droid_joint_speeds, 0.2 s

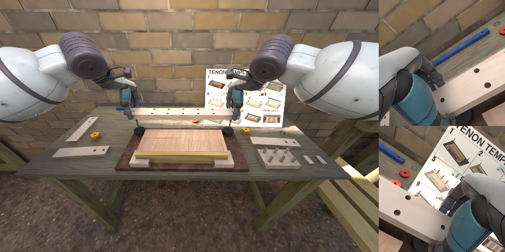R joints 127 45 -78 113 63 -82 59, 766 -99 145, 0 0 -100, 99 15 0, 52, tips 21 19 153, 29 91 154, 6 91 154. L joints 111 68 -59 122 63 -88 57, 700 328 148, 0 0 -100, -99 -14 0, 52, tips 22 -20 153, 30 -93 155, 5 -93 154. Torso joints 280. Camera 264 13 423, 79 12 -60, 15 -99 0

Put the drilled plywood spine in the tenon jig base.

[-0.01, 0.00, 0.00, 0.01, -0.01, 0.00, 0.01, 0.69, 0.000, 0.000, 0.000, 0.000, 0.000, 0.000, 0.000, 0.000, 0.000, -0.01, 0.00, 0.00, 0.00, -0.01, 0.01, 0.00, 0.69, 0.000, 0.000, 0.000, 0.000, 0.000, 0.000, 0.000, 0.000, 0.000, 0.000]
